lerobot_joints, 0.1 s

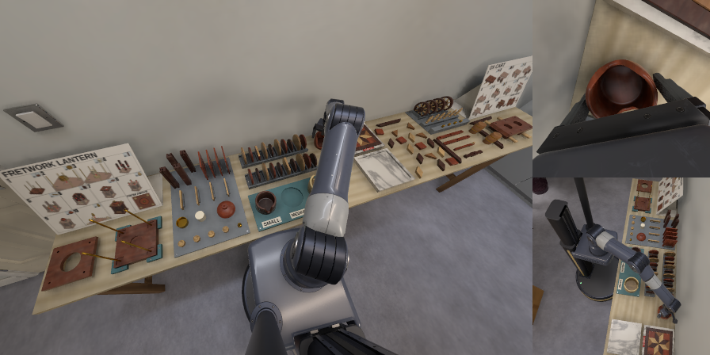R joints 28 78 35 -2 62 16, 649 -323 835, 7 -7 -99, -68 -73 0, 110. Torso joints 552. Base. Head -12 57. Camera 10 138 1564, 53 -11 -84, -20 -98 0
{"j1.pos": 28.1, "j2.pos": 77.7, "j3.pos": 34.7, "j4.pos": -2.0, "j5.pos": 61.8, "j6.pos": 15.6, "grip.pos": 100, "t1.pos": 551.8, "forward.pos": 0.0, "left.pos": 0.0, "turn_left.pos": 0.0, "pan.pos": -11.6, "tilt.pos": 57.3}

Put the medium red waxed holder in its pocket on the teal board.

{"j1.pos": 28.2, "j2.pos": 77.7, "j3.pos": 34.6, "j4.pos": -2.0, "j5.pos": 61.9, "j6.pos": 15.6, "grip.pos": 64, "t1.pos": 551.8, "forward.pos": 0.0, "left.pos": -0.1, "turn_left.pos": 0.0, "pan.pos": -11.6, "tilt.pos": 57.3}
